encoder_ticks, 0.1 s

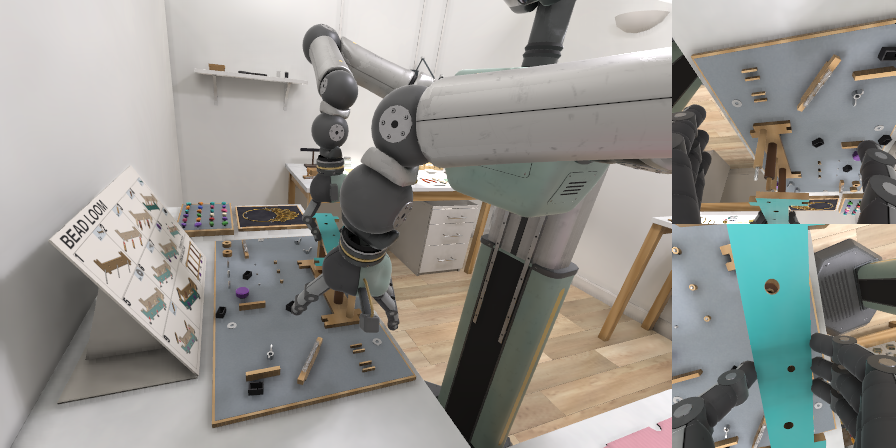R joints 117 34 -120 125 -65 16 14, 407 -149 158, -9 2 -100, -95 29 9, 44, tips 0 -31 145, 23 30 146, 0 30 147, -23 31 147. L joints 100 40 -107 103 -61 23 -44, 499 105 148, -14 -38 -91, 93 -36 0, 126, tips 0 76 145, 23 -74 147, 0 -74 147, -23 -74 147. Torso joints 755. Camera 720 466 456, -43 -82 -37, -90 43 9
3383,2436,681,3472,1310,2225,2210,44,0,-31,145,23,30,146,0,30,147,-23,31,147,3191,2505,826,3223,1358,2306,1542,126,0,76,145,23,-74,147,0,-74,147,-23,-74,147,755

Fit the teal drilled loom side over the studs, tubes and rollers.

3380,2425,680,3478,1317,2217,2163,29,0,-21,142,23,24,145,0,25,146,-23,26,146,3188,2505,825,3222,1360,2304,1541,126,0,76,145,23,-74,147,0,-74,147,-23,-74,147,757
